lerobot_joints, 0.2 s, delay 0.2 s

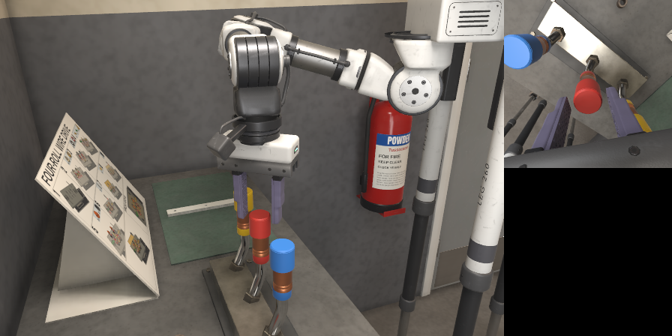R joints 12 106 -85 112 -74 89 28, 557 322 196, 0 0 -100, 95 -31 0, 45. Torso joints 663. Base. Camera 534 868 494, 5 -92 -38, -100 -5 -3
{"j1.pos": 12.1, "j2.pos": 105.5, "j3.pos": -85.2, "j4.pos": 111.6, "j5.pos": -73.8, "j6.pos": 88.7, "j7.pos": 27.8, "grip.pos": 40, "t1.pos": 662.8, "forward.pos": 0.0, "left.pos": 0.0, "turn_left.pos": 0.0}

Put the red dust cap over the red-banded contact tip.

{"j1.pos": 12.2, "j2.pos": 110.1, "j3.pos": -79.1, "j4.pos": 107.5, "j5.pos": -67.6, "j6.pos": 93.9, "j7.pos": 25.9, "grip.pos": 40, "t1.pos": 662.8, "forward.pos": 0.0, "left.pos": 0.0, "turn_left.pos": 0.0}
